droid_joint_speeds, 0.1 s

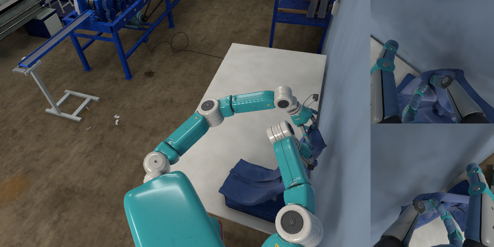R joints 123 16 -86 60 -89 97 115, 531 5 543, 48 -29 -83, -51 68 -53, 1, tips 0 4 121, 76 0 122, 0 18 122, -75 0 122. L joints 93 43 -62 59 -90 65 -14, 691 158 511, 55 -37 -75, 44 -64 64, 0, tips 0 -2 121, 75 0 122, 0 -16 121, -75 0 122. Torso joints 589. Base. Camera -13 -364 1425, 20 65 -74, 91 -40 -11

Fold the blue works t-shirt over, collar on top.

[0.01, -0.07, 0.00, -0.15, -0.01, 0.00, -0.08, 1.00, 0.000, 0.000, 0.000, 0.000, 0.000, 0.000, 0.000, 0.000, 0.000, 0.000, 0.000, 0.000, 0.00, -0.03, 0.01, -0.10, 0.02, 0.00, -0.08, 1.00, 0.000, 0.000, 0.000, 0.000, 0.000, 0.000, 0.000, 0.000, 0.000, 0.000, 0.000, 0.000, 0.000, 0.000, 0.000, 0.00]
